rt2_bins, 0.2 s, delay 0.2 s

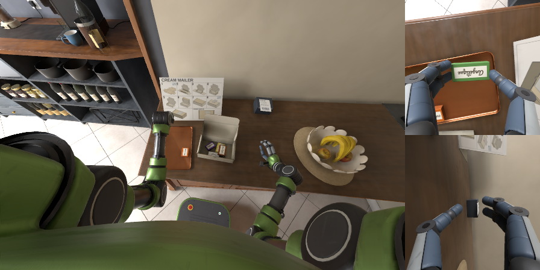R 534 -281 90, 90 41 -12, 11 5 99, 36, tips 0 -27 145, 12 26 147, -12 26 147. L 552 336 81, 3 26 -97, 100 -10 0, 65, tips 0 38 145, 12 -46 146, -12 -42 147. Base. Camera 99 12 839, 50 9 -86, 18 -98 0

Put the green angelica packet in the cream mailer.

0 128 128 128 128 128 128 182 128 128 128 128 128 128 128 128 128 111 96 131 132 128 109 153 128 128 128 128 128 128 128 128 128 128 128 128
